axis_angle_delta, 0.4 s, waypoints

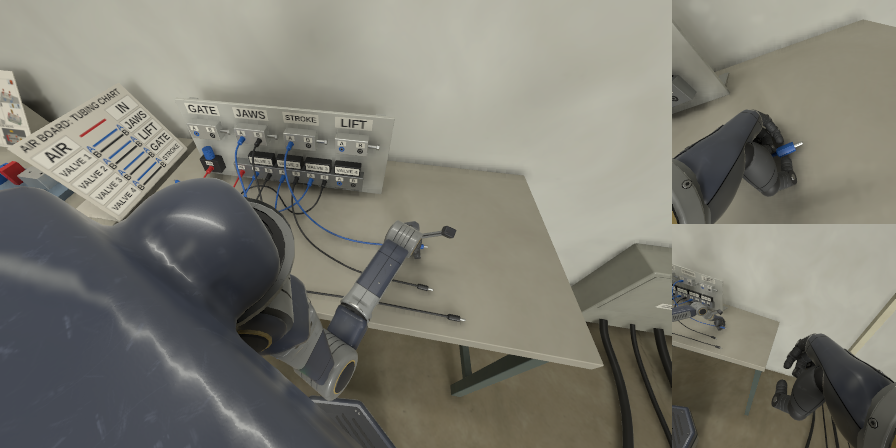R 381 -475 1271, 1 45 -90, 82 51 26, 10, tips 17 29 106, 18 64 108, 6 44 74, -10 40 66, -21 39 59. L 571 255 847, 25 -25 -93, -70 -71 0, 12, tips 17 -28 107, 17 -66 108, 6 -44 74, -10 -40 66, -22 -39 60. Base. Head 50 50. Camera 82 57 1516, 41 49 -77, 77 -64 0

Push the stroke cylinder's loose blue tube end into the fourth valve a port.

right position: 0.0 0.0 0.0; gripper: 1.0; thumb: -0.1 0.1 -0.1; index: 0.0 0.0 0.0; middle: 0.0 0.0 0.0; ring: 0.0 0.0 0.0; little: 0.0 0.1 -0.1
left position: 0.0 0.0 0.0; gripper: 0.5; thumb: 0.0 -0.5 0.0; index: 0.0 0.5 0.0; middle: 0.0 0.0 0.0; ring: 0.0 0.0 0.0; little: 0.0 0.0 0.0
base: 0.0 0.0 0.0
head: -0.1 0.0
